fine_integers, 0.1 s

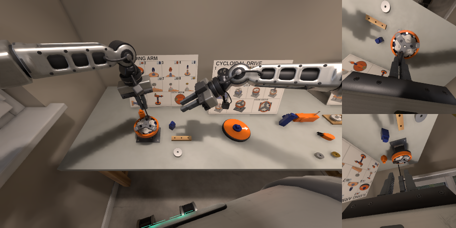R 421 -150 207, 20 74 -64, -97 26 0, 28. L 475 7 191, -4 -11 -99, 3 99 -11, 5. Base. Head -14 49. Camera 116 -20 529, 64 -16 -75, -25 -97 0
42110,-15050,20705,-14375,18709,6708,2769,47490,712,19100,-426,-30933,1722,463,0,0,0,-2490,8493

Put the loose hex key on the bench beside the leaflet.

42275,-13975,20661,-14389,18729,6689,2769,47101,362,20380,-1694,-30242,4823,39,1,3,0,-2483,8493
